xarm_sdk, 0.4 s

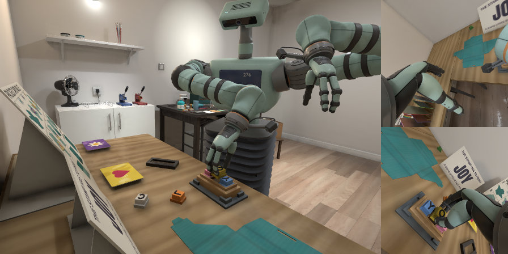R 545 102 65, -3 -10 -99, 95 -32 1, 20, tips 13 22 104, 18 56 105, 3 55 106. L 440 291 241, 0 0 -100, -90 -43 0, 81, tips 13 10 103, 18 -89 104, 3 -90 105. Base. Camera 992 272 290, -84 -49 -24, -51 86 3
right.set_servo_cartesian([545.3, 102.3, 65.0, 179.7, 6.1, 71.1])
right.set_gripper_position(216)
right.move_thumb(12.6, 22.3, 104.2)
right.move_index(17.8, 55.6, 105.2)
right.move_middle(2.9, 55.1, 105.6)
left.set_servo_cartesian([439.5, 291.4, 240.8, 179.8, -0.1, -64.3])
left.set_gripper_position(850)
left.move_thumb(12.7, 10.3, 103.3)
left.move_index(17.8, -89.1, 104.2)
left.move_middle(3.4, -89.6, 105.2)
base.move(0.0, 0.0, 0.0)

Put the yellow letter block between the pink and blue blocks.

right.set_servo_cartesian([544.8, 100.5, 64.7, 179.8, 6.1, 71.1])
right.set_gripper_position(60)
right.move_thumb(12.7, 28.2, 102.9)
right.move_index(17.7, 53.0, 105.4)
right.move_middle(3.1, 52.7, 105.0)
